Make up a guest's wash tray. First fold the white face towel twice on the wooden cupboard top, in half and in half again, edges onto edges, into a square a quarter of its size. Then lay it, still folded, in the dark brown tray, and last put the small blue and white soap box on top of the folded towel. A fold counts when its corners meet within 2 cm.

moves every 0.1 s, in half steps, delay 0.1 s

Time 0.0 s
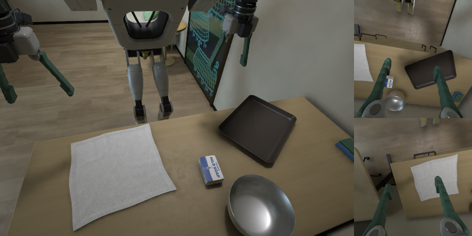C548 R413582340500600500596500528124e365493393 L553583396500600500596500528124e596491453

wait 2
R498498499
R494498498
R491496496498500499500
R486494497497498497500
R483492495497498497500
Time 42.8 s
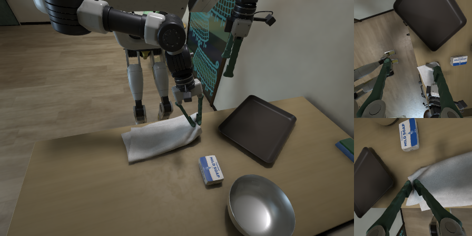C548 R526625358533591474407527476006e429539380 L553583396500600500479500402124e592485455

R448456486502502490500 L498498499500580500500
R437462484503502482500 L500500500500570500500
R428464481504502474500 L500500500500562500500
R426476482506500474500 L498500499500550500500
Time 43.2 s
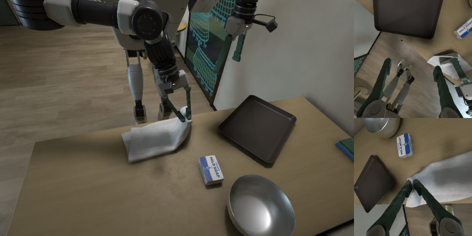C548 R514615355541587473409536478006e410537375 L553583396500600500427500431124e592484455

R434488483505500476500e381524503 L498500499500538500500
R461496489504500484500 L502500501500522500500
R488500497502500494500
hold
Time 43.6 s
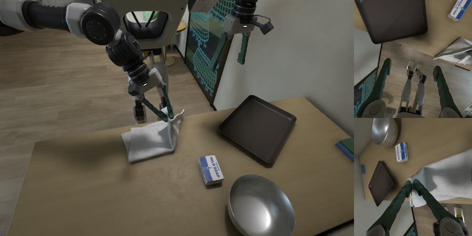C548 R501611352555580475416551480006e385541375 L552583396500600500410500456124e591483455

hold
L498500499
R498500499
hold
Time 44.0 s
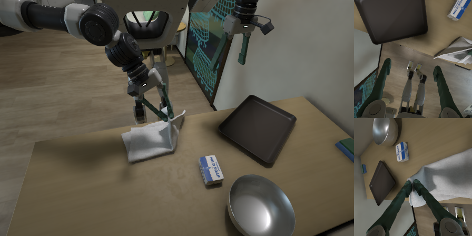C548 R501611352555580475416551480006e385541375 L553583396500600500410500456124e591483455

hold
hold
hold
hold
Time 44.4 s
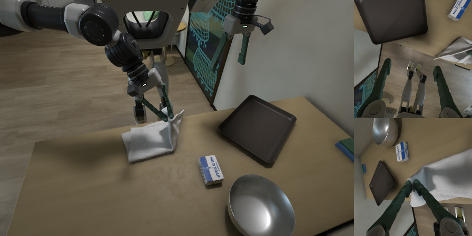C548 R501611352555580475416551480006e385541375 L553583396500600500410500456124e591483455

hold
hold
hold
hold
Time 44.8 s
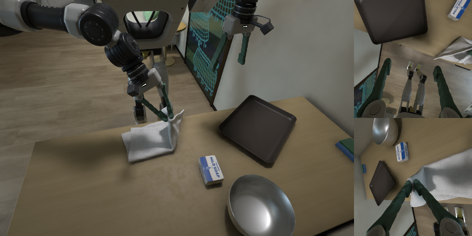C548 R501611352555580475416551480006e385541375 L553583396500600500410500456124e591483455

hold
hold
hold
hold
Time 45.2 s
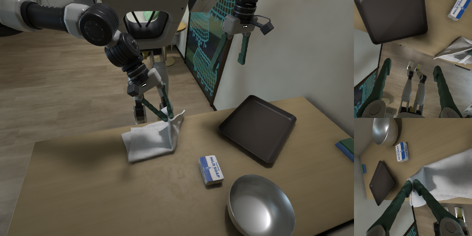C548 R501611352555580475416551480006e385541375 L553583396500600500410500456124e591483455

hold
hold
hold
hold
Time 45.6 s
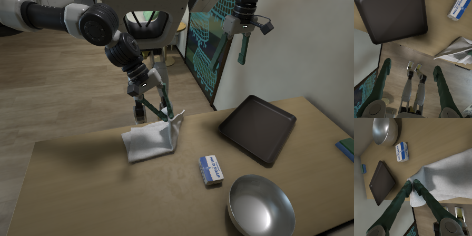C548 R501611352555580475416551480006e385541375 L553583396500600500410500456124e591483455

hold
hold
hold
hold
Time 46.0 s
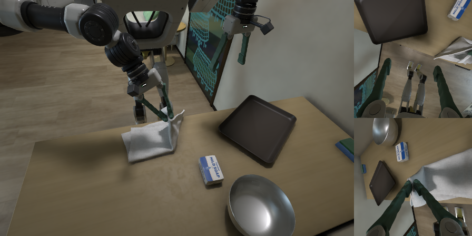C548 R501611352555580475416551480006e385541375 L553583396500600500410500456124e591483455

hold
hold
hold
L487516499490510503485e526522506
